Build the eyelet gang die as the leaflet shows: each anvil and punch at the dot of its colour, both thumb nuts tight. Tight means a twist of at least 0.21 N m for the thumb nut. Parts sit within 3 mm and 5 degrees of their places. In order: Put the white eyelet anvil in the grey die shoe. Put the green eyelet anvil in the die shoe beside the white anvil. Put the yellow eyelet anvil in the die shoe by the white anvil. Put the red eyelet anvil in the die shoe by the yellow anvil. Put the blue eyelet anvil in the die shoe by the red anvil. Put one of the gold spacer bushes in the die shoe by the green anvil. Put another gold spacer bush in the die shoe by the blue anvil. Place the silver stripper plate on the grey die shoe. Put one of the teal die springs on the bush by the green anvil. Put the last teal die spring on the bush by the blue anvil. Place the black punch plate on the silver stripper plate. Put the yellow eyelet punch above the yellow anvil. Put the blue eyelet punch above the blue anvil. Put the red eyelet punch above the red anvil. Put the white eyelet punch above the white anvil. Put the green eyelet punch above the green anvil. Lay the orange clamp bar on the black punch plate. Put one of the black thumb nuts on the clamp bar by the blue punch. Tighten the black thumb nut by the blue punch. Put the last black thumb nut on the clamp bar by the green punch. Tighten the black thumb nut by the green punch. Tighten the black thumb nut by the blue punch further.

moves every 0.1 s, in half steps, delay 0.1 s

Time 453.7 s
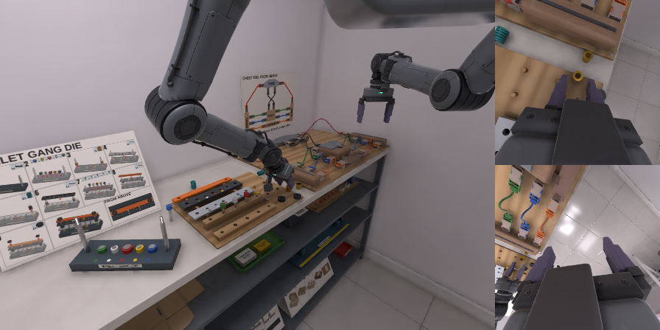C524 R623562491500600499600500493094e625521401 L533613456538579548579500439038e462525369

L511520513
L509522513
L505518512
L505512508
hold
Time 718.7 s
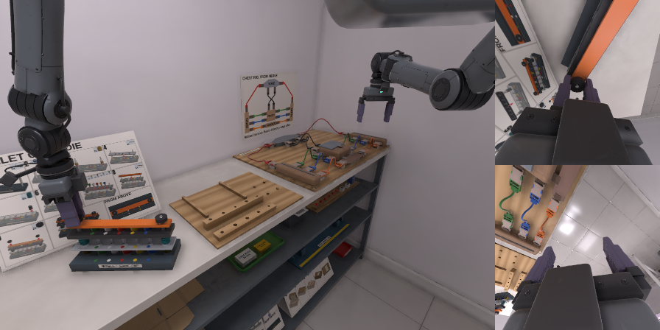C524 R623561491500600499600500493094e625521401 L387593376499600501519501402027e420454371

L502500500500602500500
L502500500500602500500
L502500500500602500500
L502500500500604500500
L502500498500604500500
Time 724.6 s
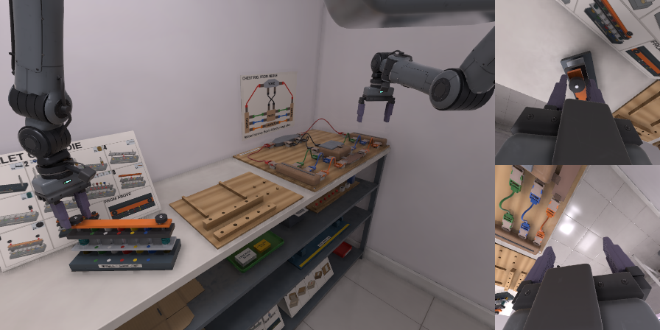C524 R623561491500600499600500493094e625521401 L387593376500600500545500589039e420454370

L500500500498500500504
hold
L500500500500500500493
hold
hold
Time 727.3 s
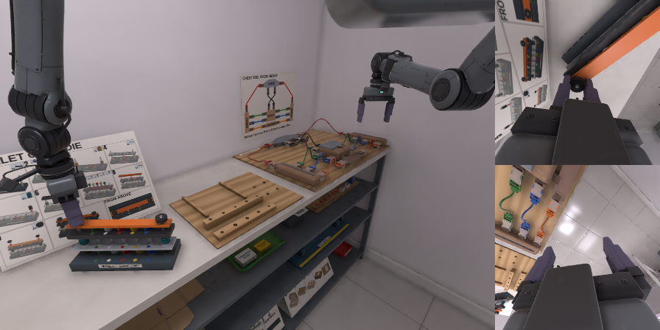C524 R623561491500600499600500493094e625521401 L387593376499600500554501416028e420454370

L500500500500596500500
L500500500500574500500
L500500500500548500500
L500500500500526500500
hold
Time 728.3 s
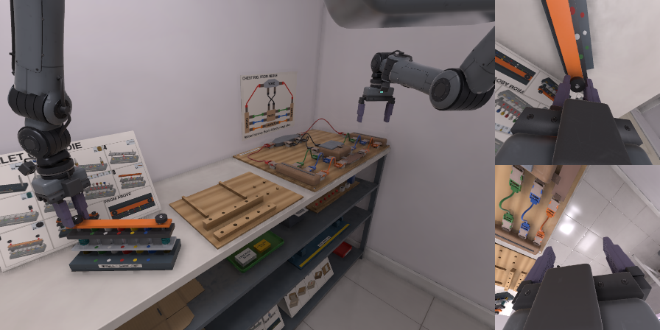C524 R623561491500600499600500493094e625521401 L387593376500600501458501409028e420454371

hold
hold
L500500500500538500500
L500500502500570500500
L500500502500552500500
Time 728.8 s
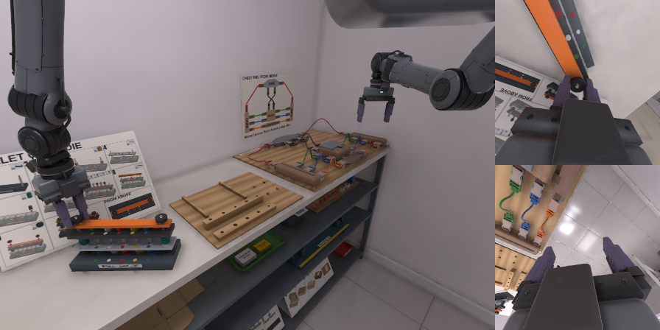C524 R623561491500600499600500493094e625521401 L387593376500600501438501421028e420454371

hold
hold
L500500502500500500500
hold
L500500502500506500500
L500500502500540500500
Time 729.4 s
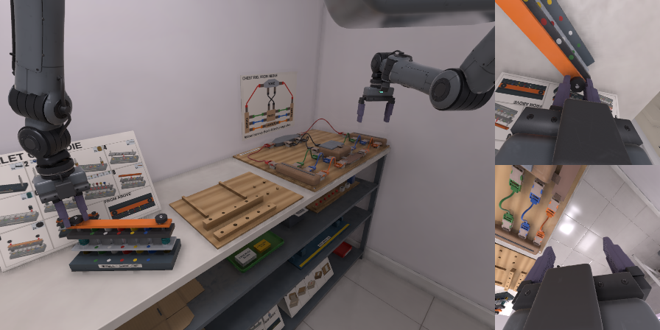C524 R623561491500600499600500493094e625521401 L387593376500600500427501432028e420454371

L500500502500568500500
L500500502500550500500
hold
hold
hold
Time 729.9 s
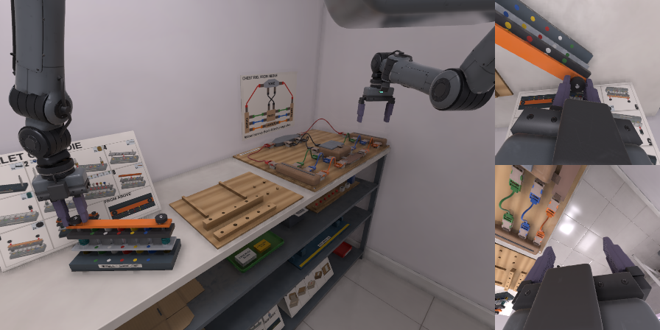C524 R623561491500600499600500493094e625521401 L387593376501600500408501461028e420454371

L500500502502516500500
L500500500502530500500
L500500500500522500500
hold
hold
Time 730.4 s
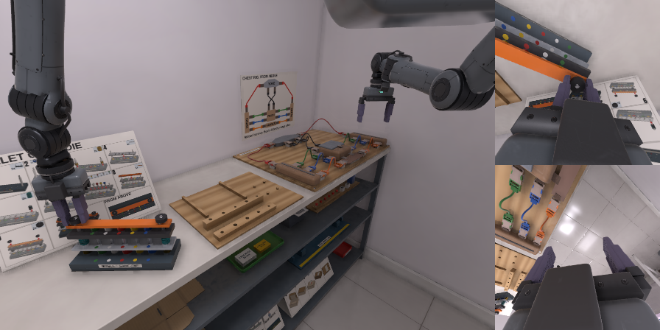C524 R623561491500600499600500493094e625521401 L387593376501600500403501474028e420454371

L500500500500538500500
L500500500500568500500
L500500500500548500500
L500500500500518500500
hold
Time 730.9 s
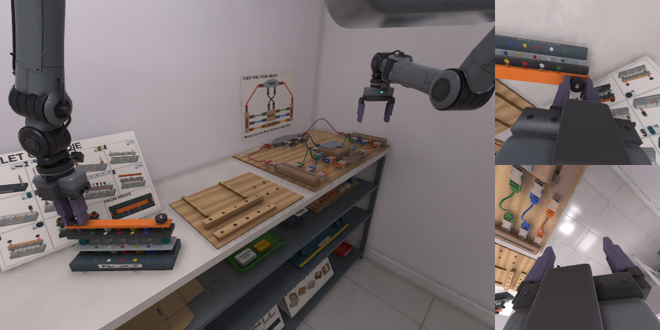C524 R623561491500600499600500493094e625521401 L388593376501600500400501507028e420454371

hold
L500500500500536500500
L500500500500566500500
L500500500500548500500
L500500500500518500500
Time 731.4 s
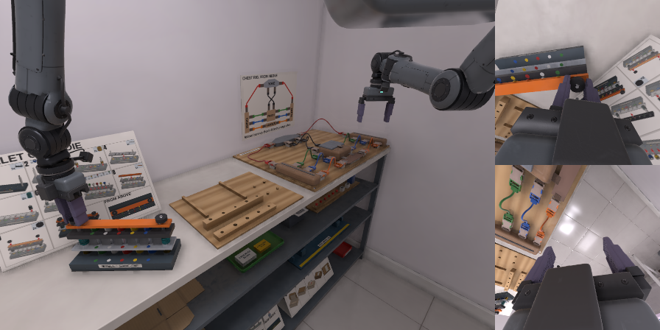C524 R623561491500600499600500493094e625521401 L388593376501600500407501536028e420454371

hold
hold
L500500500500538500500
L500502500500568500500
L500502500500550500500
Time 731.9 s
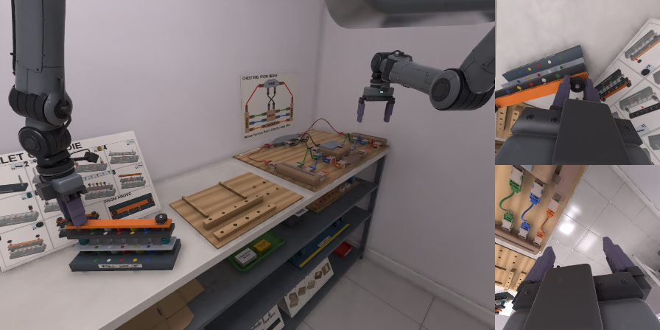C524 R623561491500600499600500493094e625521401 L388593376501600500417501555028e420454371

hold
hold
hold
L500502500500538500500
L500502500500568500500
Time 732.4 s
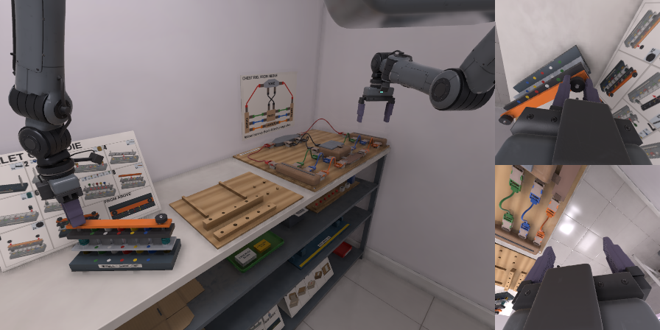C524 R623561491500600499600500493094e625521401 L388593376501600500428501569028e420454371

L500502500500550500500
L502500500500520500504
hold
hold
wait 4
L500500500500500500490
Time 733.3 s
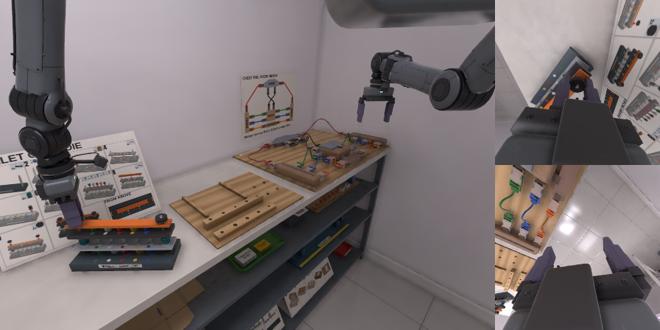C524 R623561491500600499600500493094e625521401 L388593376500600500451500587029e420454371

hold
hold
hold
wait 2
L502500500500510500500
L502500500500518500500
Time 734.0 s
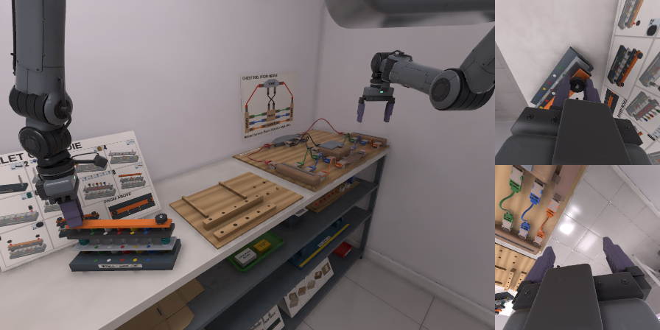C524 R623561491500600499600500493094e625521401 L388593376500600500453500588029e420454371

L500500500500516500500
hold
hold
L500500500500512500500
L500500500500520500500
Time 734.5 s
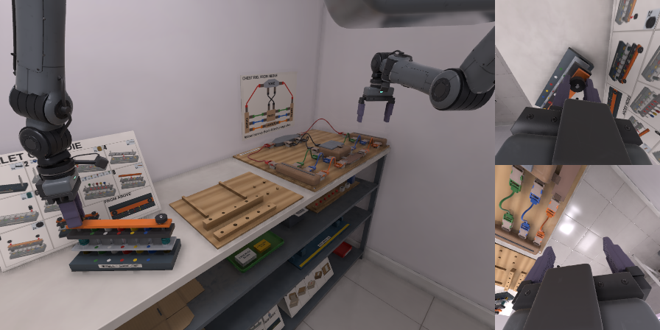C524 R623561491500600499600500493094e625521401 L388593376500600500460500591029e420454371

L500500500500514500500
hold
hold
L500500500500516500500
L500500498500528500500
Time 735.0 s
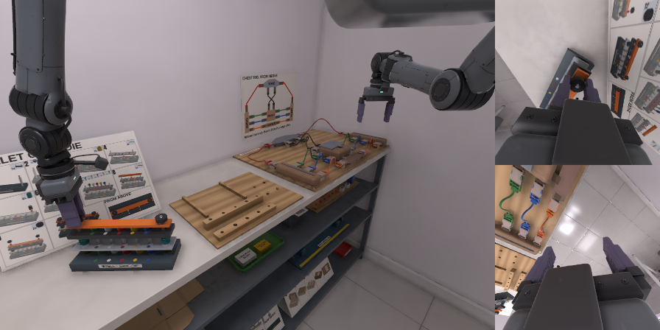C524 R623561491500600499600500493094e625521401 L388593376500600500468500595029e420454371

L500500500500520500500
hold
hold
L500500500500500500514
L500500500500500500512
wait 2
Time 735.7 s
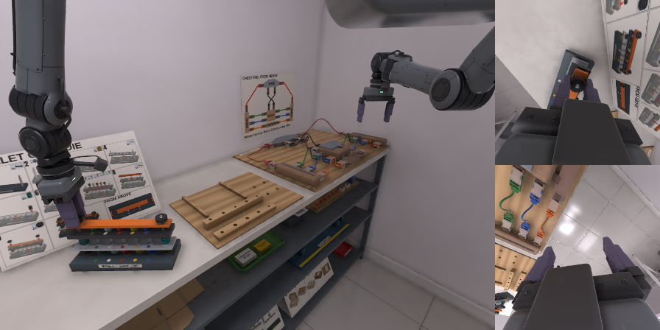C524 R623561491500600499600500493094e625521401 L388593376500600500479500598028e420454371

hold
hold
hold
hold
L500486498500492500500
L502470498500484500500
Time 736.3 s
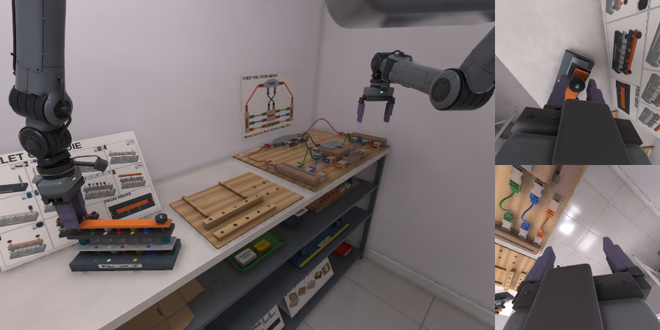C524 R623561491500600499600500493094e625521401 L388593376500600500478500598040e420454371

L510462501500474500500
L522466502500466498500
L536480501500464498500
L546492500500464500500
L552500501500464500500
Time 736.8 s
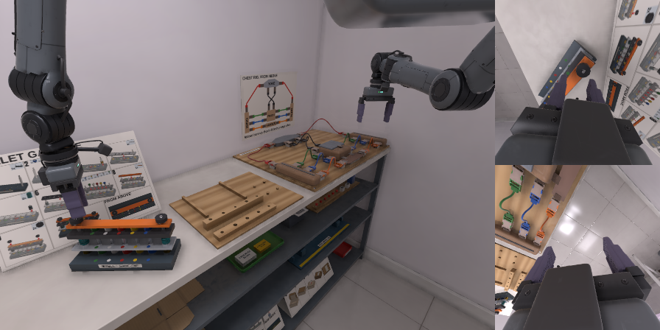C524 R623561491500600499600500493094e625521401 L394585376500600499452501588040e421444376

L550502501500464500500
L550502501500464500500
L550500501500464500500
L548500499500464500500
L548500499500464500500
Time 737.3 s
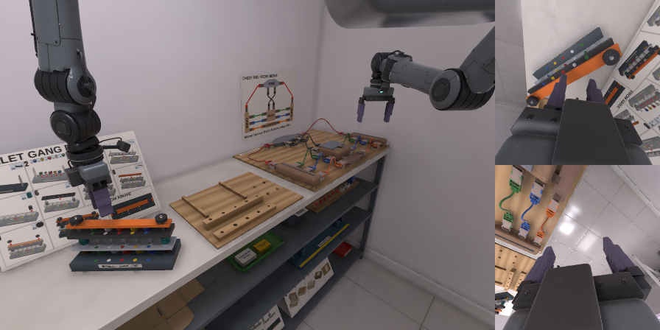C524 R623561491500600499600500493094e625521401 L408586376500600500425500566040e421441376

L548498497500464500500
L548498497500464500500
L548500497500464500500
L550500499500464498500
L550500499500466498500
